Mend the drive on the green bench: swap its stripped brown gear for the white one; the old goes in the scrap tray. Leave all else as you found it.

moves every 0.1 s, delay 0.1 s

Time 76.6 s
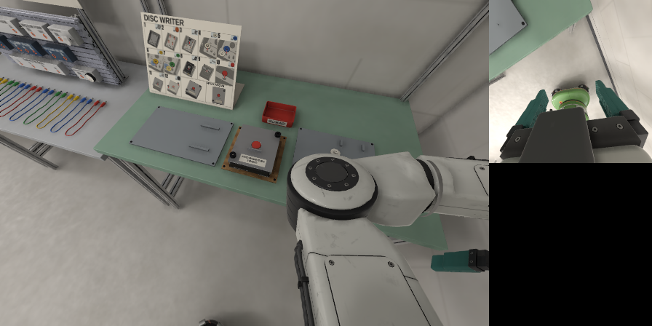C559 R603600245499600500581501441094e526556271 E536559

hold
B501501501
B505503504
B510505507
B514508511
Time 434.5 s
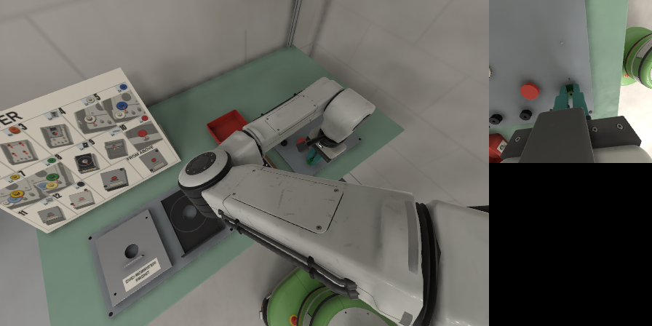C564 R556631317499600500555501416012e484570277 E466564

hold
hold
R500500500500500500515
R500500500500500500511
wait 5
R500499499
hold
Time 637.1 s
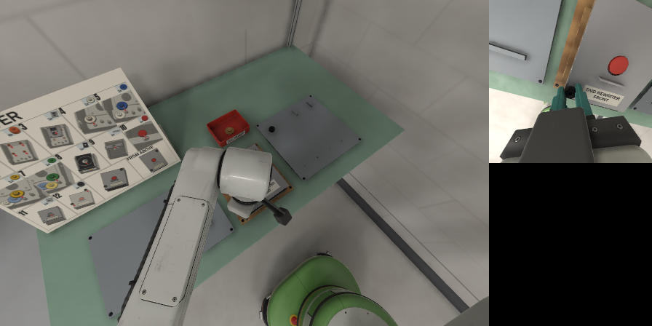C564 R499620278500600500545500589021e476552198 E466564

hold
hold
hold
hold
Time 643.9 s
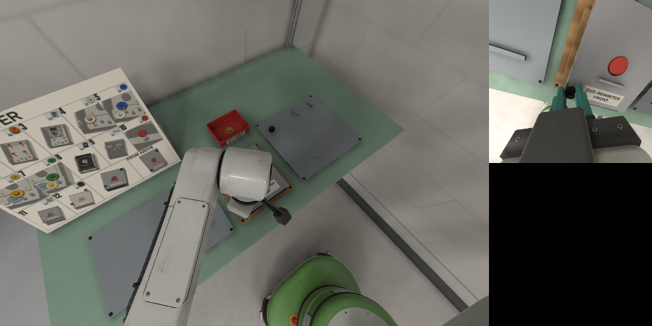C564 R499620278500600500545500589021e477555198 E466564

R500500500500500500515
R500500500500500500512
hold
hold
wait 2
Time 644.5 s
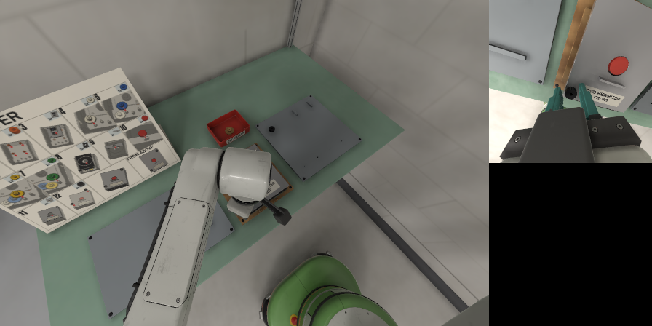C564 R499620278500600500545500589033e477555198 E466564

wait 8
R500499500500497500500
R500499500500486500500
R501500500500474500500
R501500499500469500500
R500500499500468500500
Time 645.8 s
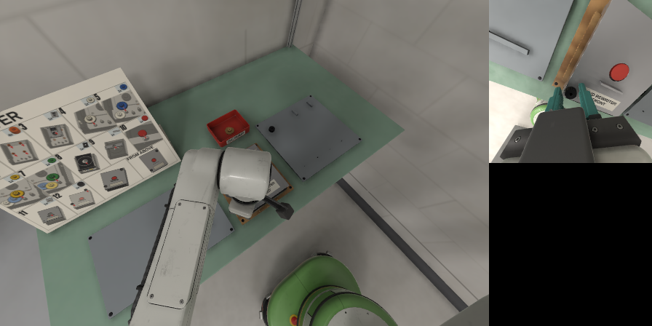C564 R499620278500600500528500596033e479558197 E466564

R500500500500468500500
R500500500500468500500
R500500500500468500500
R500500500500468500500
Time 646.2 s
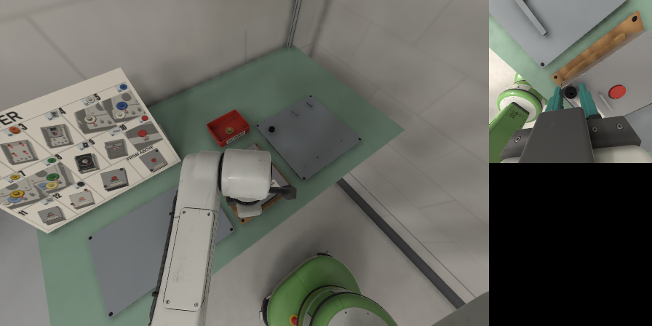C564 R499620278500600500482500598033e485566196 E466564

R501500500500471500500
R500499500500482501500
hold
hold
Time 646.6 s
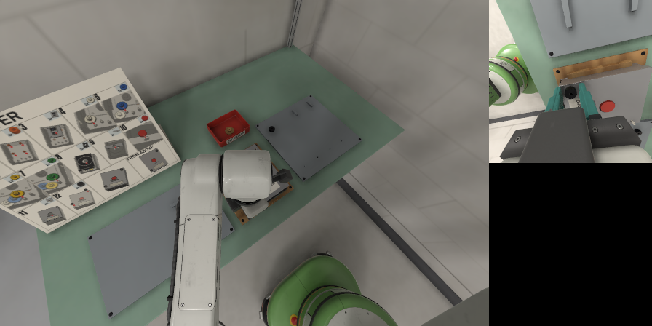C564 R499620278500600500446500584033e490574196 E466564

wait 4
R501500500500500500496
hold
R500500500
hold
hold
